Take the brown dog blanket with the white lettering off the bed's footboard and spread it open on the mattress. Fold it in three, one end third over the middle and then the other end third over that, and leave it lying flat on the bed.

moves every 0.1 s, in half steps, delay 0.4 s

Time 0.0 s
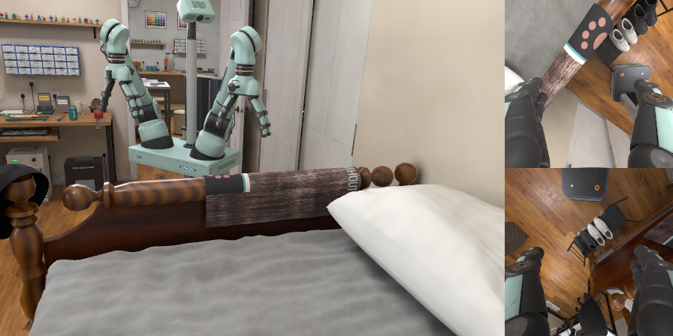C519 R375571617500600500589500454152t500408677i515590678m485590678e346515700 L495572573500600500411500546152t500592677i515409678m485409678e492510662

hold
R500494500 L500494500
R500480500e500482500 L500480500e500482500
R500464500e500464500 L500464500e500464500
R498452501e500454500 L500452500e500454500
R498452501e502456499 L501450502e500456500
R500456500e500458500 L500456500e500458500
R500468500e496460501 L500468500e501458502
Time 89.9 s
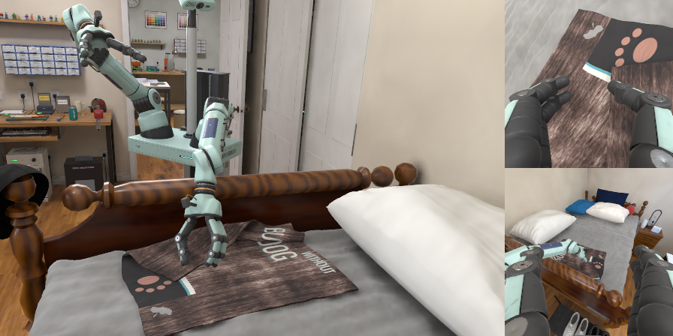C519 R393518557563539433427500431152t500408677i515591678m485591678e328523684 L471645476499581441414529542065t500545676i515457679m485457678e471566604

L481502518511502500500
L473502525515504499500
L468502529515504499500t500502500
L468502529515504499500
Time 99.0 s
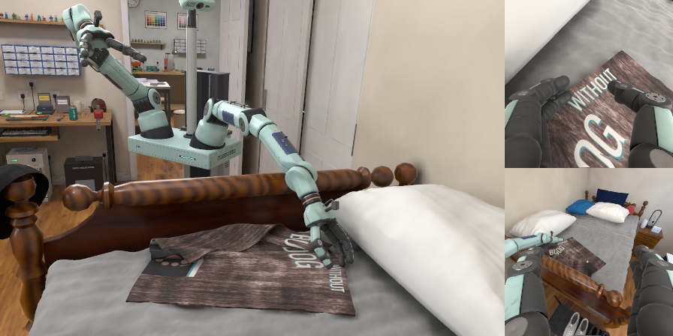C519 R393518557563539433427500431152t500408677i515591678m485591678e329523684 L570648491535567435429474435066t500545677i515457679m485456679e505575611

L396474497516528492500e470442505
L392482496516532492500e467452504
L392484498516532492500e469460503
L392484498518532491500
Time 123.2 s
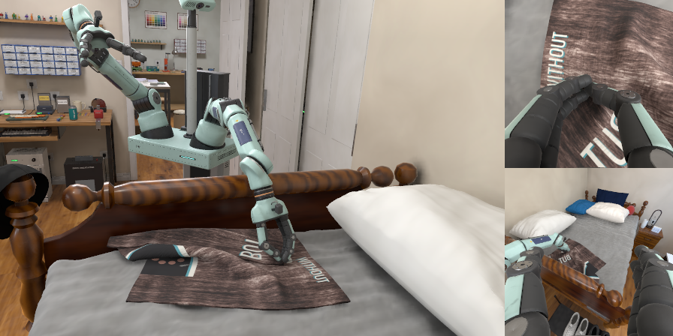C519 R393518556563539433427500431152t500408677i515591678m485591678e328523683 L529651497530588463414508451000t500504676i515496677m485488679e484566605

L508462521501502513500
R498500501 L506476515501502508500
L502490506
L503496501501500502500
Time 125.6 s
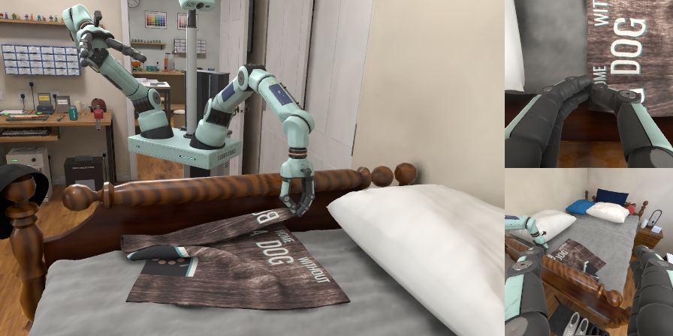C519 R393518557563539433427500431152t500408677i515591678m485591678e328523683 L544633542504599489407500463000t500504675i515496677m485488679e503535624

L501530519523506509500
L501522515517504506500
L499514509510502505500t500476486i500519490m500523489
L499506503505502502500t500487491i500509494m500514492
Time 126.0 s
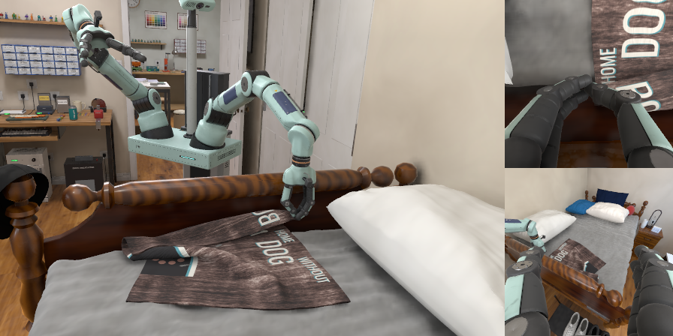C519 R393518557563539433427500431152t500408677i515591678m485591678e328523683 L545641549499600503405500467000t500504675i515496677m485488679e506542621

Lt500509499i500490499m500497497
L501500502t500517500i500481500m500485499
Lt500526502i500483501m500482500
Lt500522502i500483502
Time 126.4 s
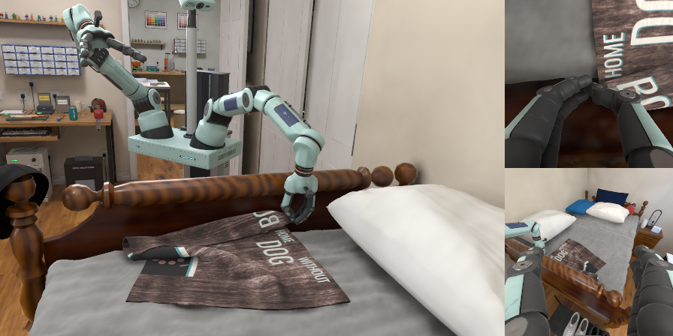C519 R393518557563539433427500431152t500408677i515591678m485591678e328523683 L545646552494599516404499471000t500503675i515496677m485488679e508554617

Lt500512501i500490501m500493500
hold
L500498500t500501500i500496500m500499500
L498490494t500502500i500497500m500498500
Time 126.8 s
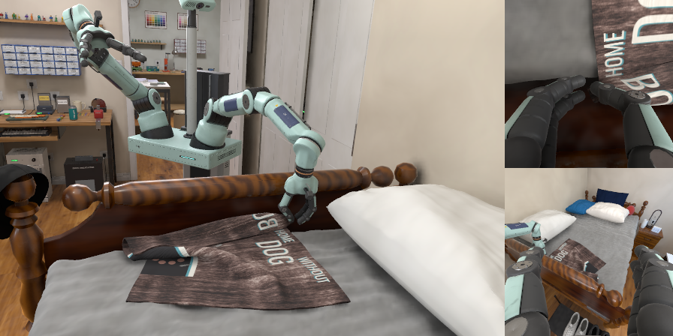C519 R393518557563539433427500431152t500408677i515591678m485591678e328523683 L546646553494598517404499471016t500518675i515482677m485478678e508555616

L496480489497500499500i500497500
L491462478495500498500t500505500i500494500m500495500
L485446467492500497500t500502500i500498500m500498500
L471440458492502497500t500505500i500495500m500495500
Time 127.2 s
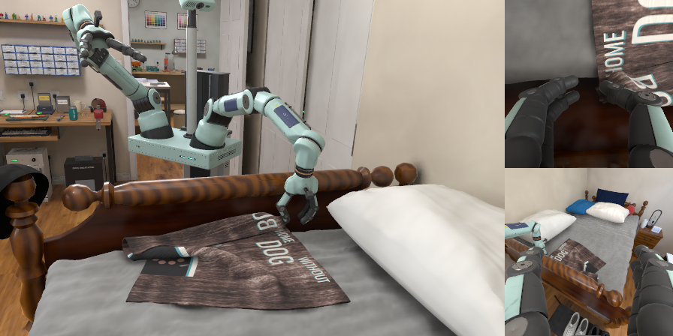C519 R393518557563539433427500431152t500408677i515591678m485591678e328523683 L546646553494598517404499471036t500530676i515472678m485471678e508555616

L456444452490502497500t500507500i500494500m500493500
L436456450488504496500t500510500i500490500m500490500
L421466449486506497500
L412472448487508499500
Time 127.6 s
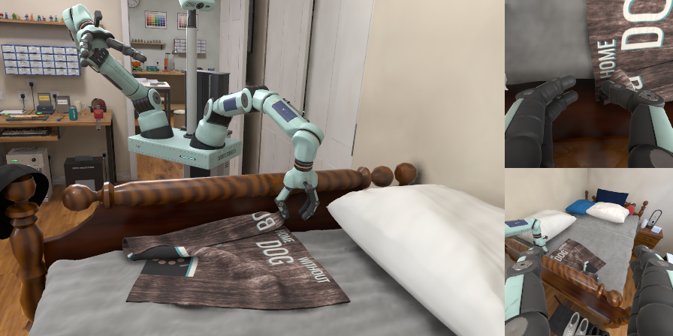C519 R393518557563539433427500431152t500408677i515591678m485591678e328523683 L544639548496599513404500471044t500534676i515467678m485468678e506554616

L412474448487508499500
L414474447486508497500
L412472450486506497500
L412474450487506499500
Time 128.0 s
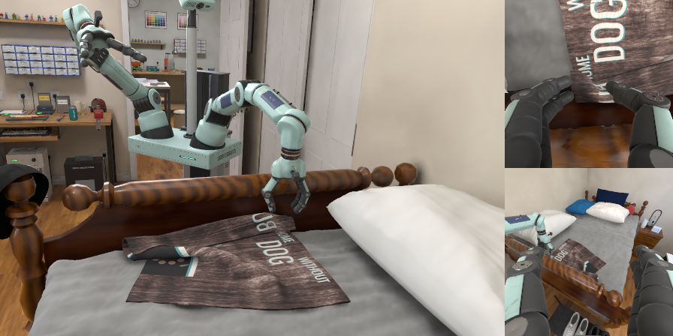C519 R393518557563539433427500431152t500408677i515591678m485591678e328523683 L531629537498600505403500474061t500543676i515459678m485459678e499548615

L412474448487508499500
L414476447486508497500
L414474449486508497500
L423476456487506499500
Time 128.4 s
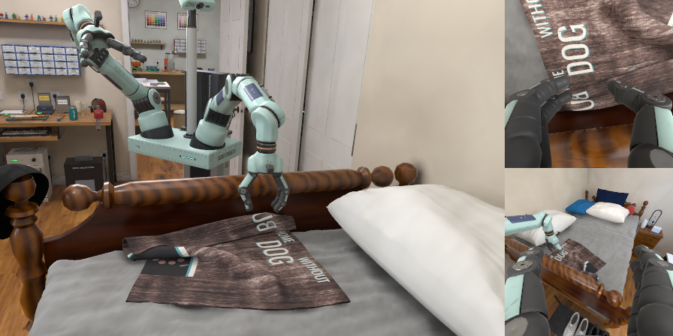C519 R393518557563539433427500431152t500408677i515591678m485591678e328523683 L513623526500600495402499479064t500544676i515458678m485458678e489543614

L436480462489504500500
L456488474491504499500
L473492485
L486496492
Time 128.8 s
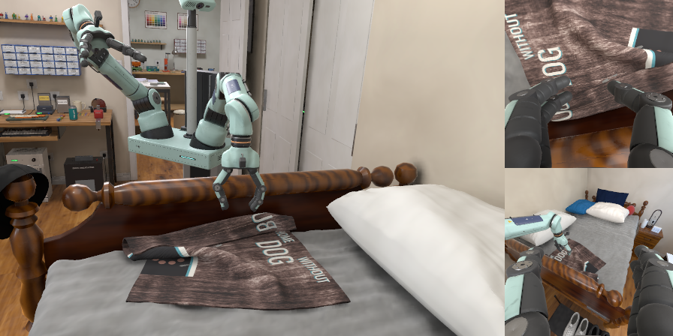C519 R393518557563539433427500431152t500408677i515591678m485591678e328523683 L494618515502599486401500485064t500544676i515458678m485458678e480543612

hold
L502500499
hold
hold
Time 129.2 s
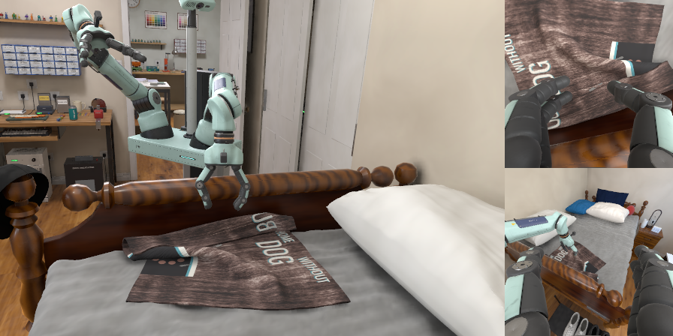C519 R393518557563539433427500431152t500408677i515591678m485591678e328523683 L484615508502598480401500488064t500544676i515458678m485458678e474544611

hold
L510504498498498501500
L523510498496494501500
L545516496494486500500
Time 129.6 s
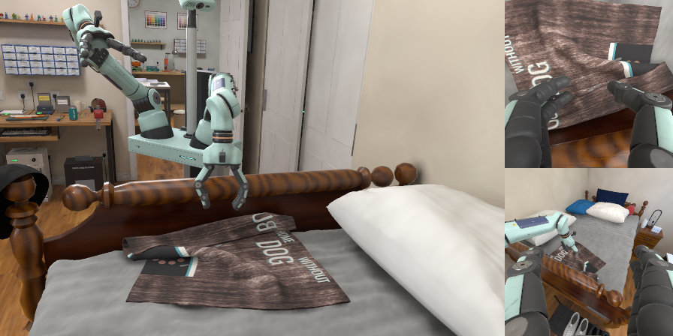C519 R393518557563539433427500431152t500408677i515591678m485591678e328523683 L483615508502598480401499488064t500544676i515458678m485458678e474544611

L564524493490482502500
L584530489488476502500
L594534488485472501500
L598538486485470501500
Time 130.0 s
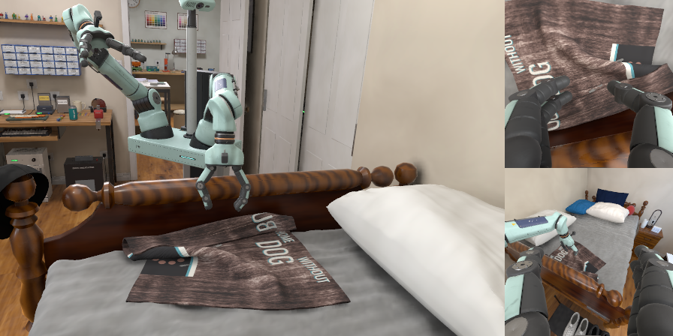C519 R393518557563539433427500431152t500408677i515591678m485591678e328523683 L486616508502598479401499486064t500544676i515458678m485458678e475544611

L599538486485470501500
L600538487485470501500
L600536487485472501500
L598536486484472502500
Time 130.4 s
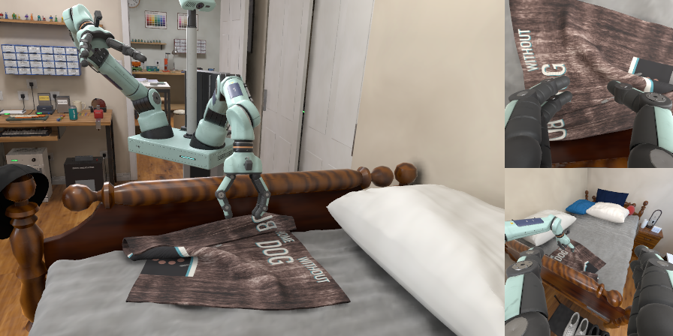C519 R393518557563539433427500431152t500408677i515591678m485591678e328523683 L502622505505596471405496469064t500544676i515458678m485458678e482544612

L593538486485472501500
L581538488487476501500
L563538491489480500500
L540538493491488499500
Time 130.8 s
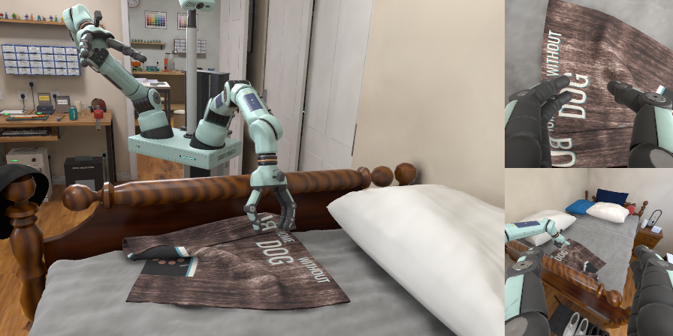C519 R393518557563539433427500431152t500408677i515591678m485591678e328523683 L524630503511593464414491450064t500544676i515458678m485458678e490550611

L520540497496494500500
L508542499
L502540499
L500536500499500498500
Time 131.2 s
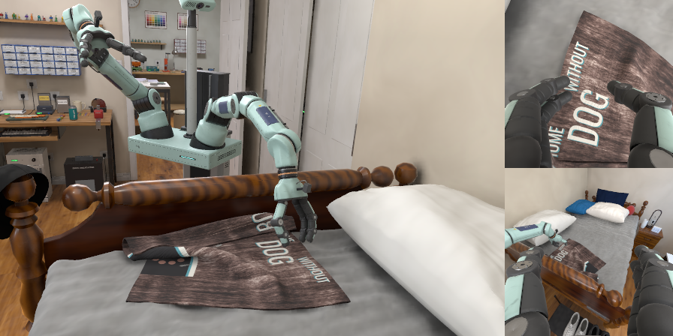C519 R393518557563539433427500431152t500408677i515591678m485591678e328523683 L541638500517589458424485437064t500544676i515458678m485458678e497560610

L502526499
L507514497497498499500
L518504495495498498500
L532502490490498495500
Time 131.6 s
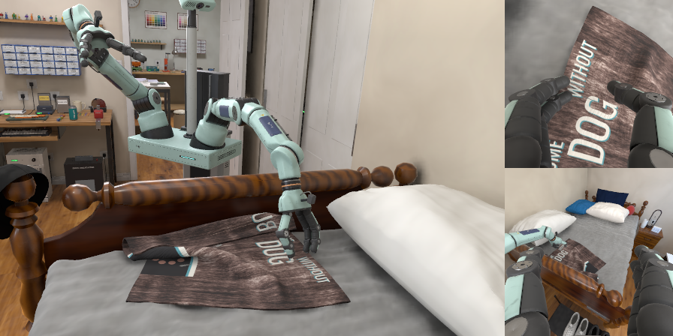C519 R393518557563539433427500431152t500408677i515591678m485591678e328523683 L544647500518589457426484435064t500544676i515458678m485458678e499566610

L546502485485496493500m500498501
L553502482482494492500m500497501
L555500481481494490500
L555502481479496491500m500495501
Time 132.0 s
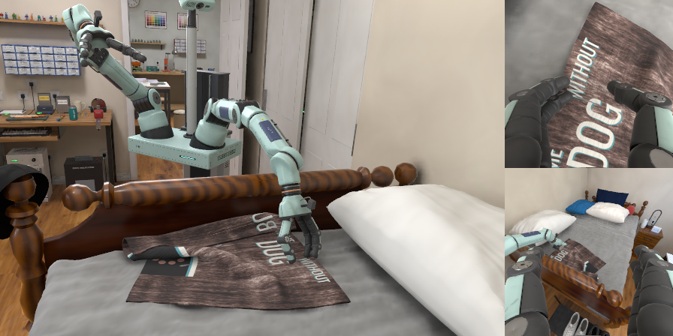C519 R393518557563539433427500431152t500408677i515591678m485591678e328523683 L546650499520588456426483434063t500544676i515458678m485459677e499568609

L555502481479496489500m500494501
L552502484479496489500
L548502486479496491500m500493501
L536502488485498493500m500493502
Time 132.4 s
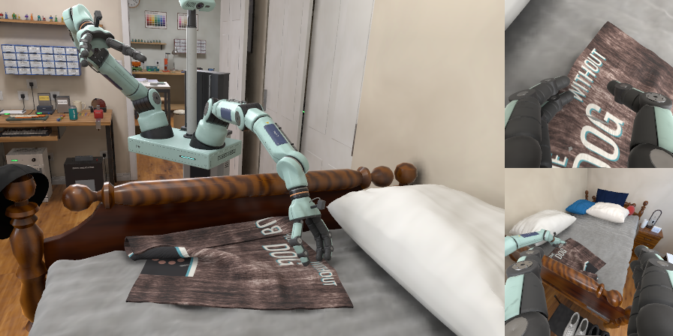C519 R393518557563539433427500431152t500408677i515591678m485591678e328523683 L556650495526581447428480434063t500544676i515458678m485460677e502571610

L525504493489498494500m500493502
L514504497m500492502
hold
Lm500492501
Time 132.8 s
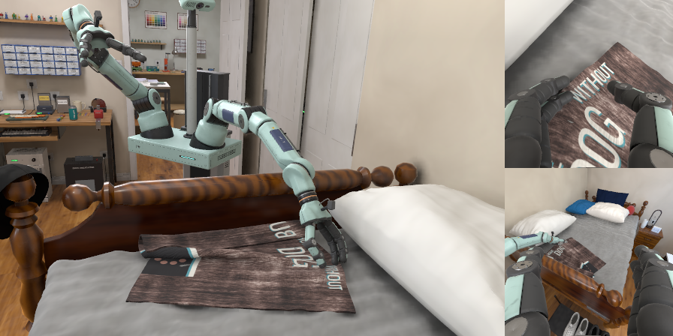C519 R393518557563539433427500431152t500408677i515591678m485591678e328523683 L566649492533571437429476434063t500544676i515458678m485459677e505573611

hold
L502504499m500492501
L502494499
L502482499
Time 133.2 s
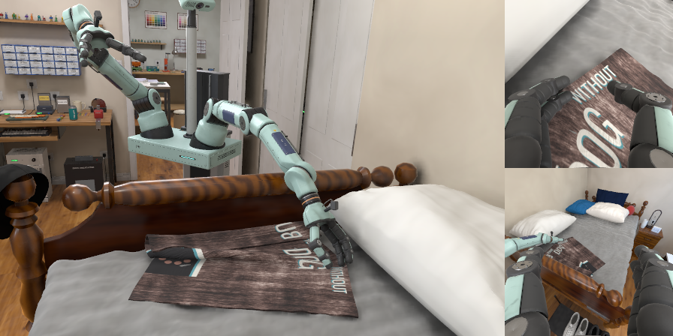C519 R393518557563539433427500431152t500408677i515591678m485591678e328523683 L569649491536567435429475435064t500544676i515458678m485458678e506575611

L496456501500504500500
L479438502504506499500m500502499
L446444504512514498500m500505499e490434508
L414466505521524498500m500506499e485438510
R500500500 L400478506523528498500e476444505
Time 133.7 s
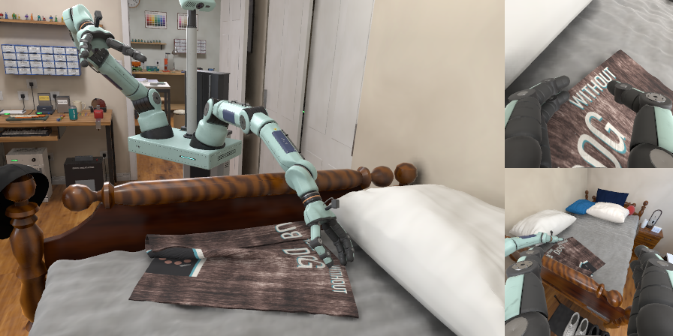C519 R394518556563539433427500431152t500408677i515591678m485591678e328523683 L570647491536567435428475435067t500544676i515458678m485451679e506574611

L396484508523530498500e470456499
L396484508525530497500e468466499
L398484509525530497500
R500500500 L396486508525528497500
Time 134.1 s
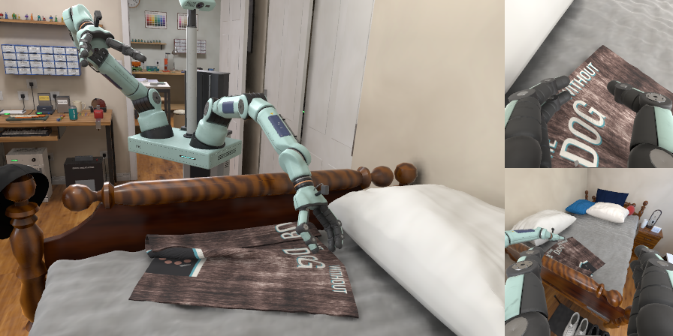C519 R393518557563539433427500431152t500408677i515591678m485591678e328523683 L557637492529572437420482443065t500544676i515458678m485456678e504560613

L396486508525528497500
L395486506525530497500
L396488508523530498500
L397490505520530497500
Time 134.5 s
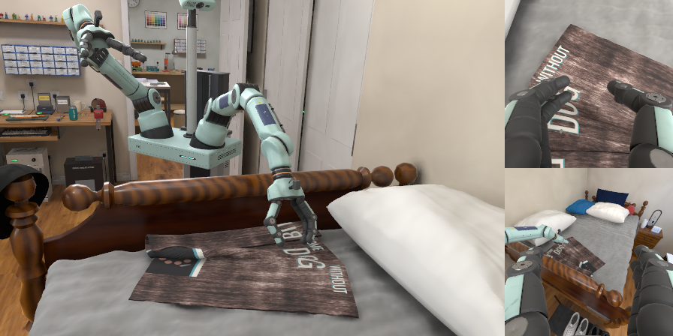C519 R393518557563539433427500431152t500408677i515591678m485591678e328523683 L534634493518582445409492459064t500544676i515458678m485457678e497552613

L396494503518532495500
L398502502515534494500
L402508501510534492500
L405512498505536492500
